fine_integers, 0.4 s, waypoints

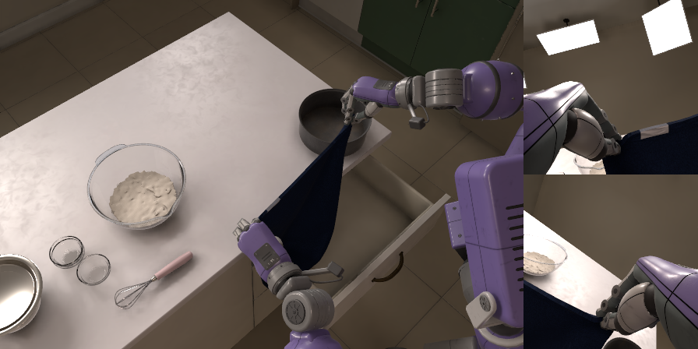R 351 -430 1214, 32 -7 -94, 81 -49 31, 0, tips 14 40 125, 25 46 124, 5 52 126, -10 43 55. L 546 -173 1166, 24 -71 -66, -64 40 -65, 0, tips 13 -40 125, 20 -50 126, 3 -49 126, -12 -47 122. Camera 510 310 2047, 3 -57 -82, -100 -5 0
35093,-42956,121412,25114,14443,3688,0,1377,4001,12496,2549,4572,12421,457,5164,12632,-999,4335,5548,54648,-17295,116641,11257,-25630,12507,0,1332,-4000,12479,2046,-4995,12550,291,-4928,12599,-1245,-4730,12192

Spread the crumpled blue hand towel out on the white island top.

36181,-44419,114766,26569,14208,1647,0,1837,6891,11175,1917,3547,11939,505,3644,11786,-998,4275,5563,56260,-19631,108391,11124,-26087,11863,26,1812,-6784,11234,1931,-3267,11770,494,-4072,12144,-1244,-4796,12188
